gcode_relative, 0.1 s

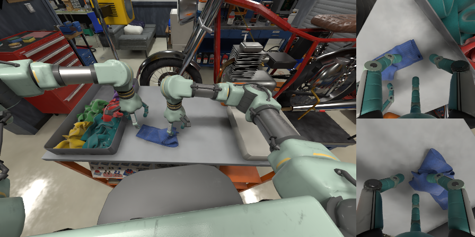R 452 -34 932, -1 0 -100, 0 100 0, 55, tips 0 -36 146, 30 17 146, -30 18 146. L 488 144 977, 0 0 -100, 37 93 0, 66, tips 0 41 147, 35 -21 146, -35 -20 147. Base. Head -7 50. Camera 104 -8 1418, 64 -7 -77, -11 -99 0

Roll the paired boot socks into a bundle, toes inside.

T1 G91 G1 X-0.3 Y0.8 Z-8.2 A0.0 B0.0 C0.0 S62.0
T2 G91 G1 X0.0 Y0.0 Z0.0 A0.0 B0.0 C0.0 S66.2
